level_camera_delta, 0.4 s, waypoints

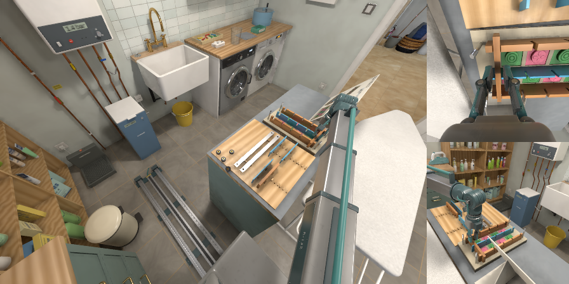R 601 676 580, 0 100 0, -66 0 76, 20. Base. Camera 1613, 0 79 62, 100 0 0

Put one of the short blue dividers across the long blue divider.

R436436465500499500500 B500500500
